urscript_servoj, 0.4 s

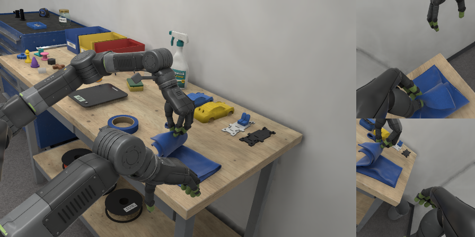R joints 128 34 -86 83 -84 65 -166, 636 -86 105, 11 9 -99, 78 61 14, 80, tips 15 -1 124, 21 94 126, 4 94 125, -13 95 121, -28 96 107. L joints -42 141 79 72 115 -69 -7, 642 196 110, 1 0 -100, -77 64 0, 3, tips 15 -34 125, 22 -52 126, 4 -53 125, -13 -47 122, -27 -49 109. Torso joints 116. Camera 632 -619 595, 1 88 -47, 100 3 8
servoj([2.2408, 0.5981, -1.5003, 1.4434, -1.4605, 1.1292, -2.8894]) # right
rq_move(43) # right
set_thumb([0.015, -0.001, 0.124]) # right
set_index([0.021, 0.094, 0.126]) # right
set_middle([0.004, 0.094, 0.125]) # right
set_ring([-0.013, 0.095, 0.121]) # right
set_little([-0.028, 0.096, 0.107]) # right
servoj([-0.7305, 2.4556, 1.3723, 1.2556, 2.0053, -1.2120, -0.1250]) # left
rq_move(246) # left
set_thumb([0.015, -0.034, 0.125]) # left
set_index([0.022, -0.052, 0.126]) # left
set_middle([0.004, -0.053, 0.125]) # left
set_ring([-0.013, -0.047, 0.122]) # left
set_little([-0.027, -0.049, 0.109]) # left
set_torso([0.116])

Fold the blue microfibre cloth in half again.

servoj([2.2405, 0.5975, -1.5004, 1.4425, -1.4607, 1.1292, -2.8899]) # right
rq_move(44) # right
set_index([0.021, 0.094, 0.125]) # right
set_ring([-0.013, 0.094, 0.121]) # right
servoj([-0.6832, 2.3885, 1.3750, 1.3140, 2.0207, -1.2622, -0.1346]) # left
rq_move(255) # left
set_thumb([0.020, -0.073, 0.106]) # left
set_index([0.019, -0.031, 0.116]) # left
set_middle([0.005, -0.042, 0.120]) # left
set_ring([-0.013, -0.048, 0.121]) # left
